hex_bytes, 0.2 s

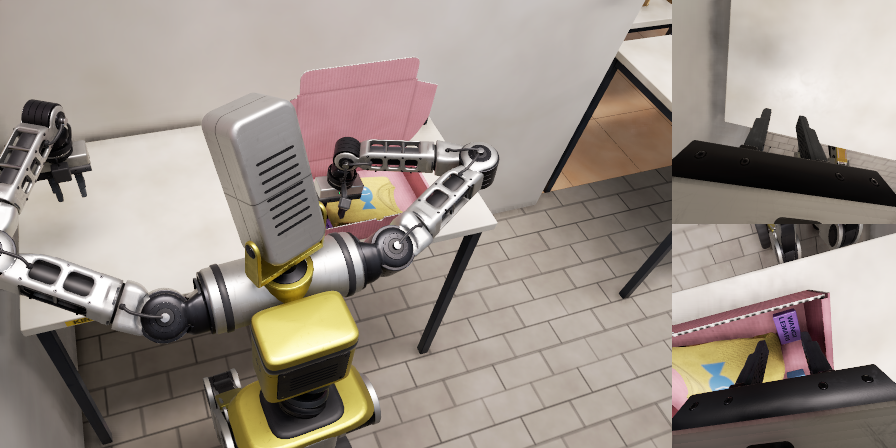R 94 1134 968, -9 100 -3, -94 -10 -32, 46. L -477 985 857, 0 100 0, 93 0 37, 36. Base. Camera 1196, 7 77 64, 100 -9 0

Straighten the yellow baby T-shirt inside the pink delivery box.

7696E677986680C8026CF800800800800800800AC5800800800
